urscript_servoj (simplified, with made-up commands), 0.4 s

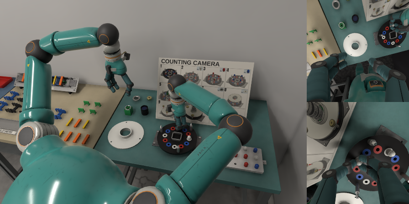R joints 122 47 -81 91 -81 87 19, 535 -50 48, 1 0 -100, -64 -77 0, 3, tips 0 -11 145, 12 10 147, -12 9 146. L joints 153 71 -86 107 -53 99 -20, 416 141 261, 0 0 -100, 0 -100 0, 52, tips 0 35 146, 12 -34 147, -12 -34 147. Torso joints 359. Base. Camera -59 -406 789, 59 48 -65, 57 -82 -9
right: servoj([2.1300, 0.8285, -1.4089, 1.5806, -1.4172, 1.5238, 0.3374])
right: rq_move(249)
right: set_thumb([0.000, -0.011, 0.145])
right: set_index([0.012, 0.010, 0.147])
right: set_middle([-0.012, 0.009, 0.146])
left: servoj([2.6728, 1.2375, -1.5033, 1.8613, -0.9240, 1.7355, -0.3456])
left: rq_move(151)
left: set_thumb([0.000, 0.035, 0.146])
left: set_index([0.012, -0.034, 0.147])
left: set_middle([-0.012, -0.034, 0.147])
set_torso([0.359])
set_base([0.000, 0.000, 0.0000])

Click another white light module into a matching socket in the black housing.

right: servoj([2.1437, 0.8319, -1.4117, 1.5774, -1.4037, 1.5287, 0.3331])
right: rq_move(230)
right: set_thumb([0.000, -0.016, 0.145])
right: set_index([0.012, 0.015, 0.147])
right: set_middle([-0.012, 0.014, 0.146])
left: servoj([2.6713, 1.2378, -1.5038, 1.8625, -0.9246, 1.7340, -0.3456])
left: rq_move(150)
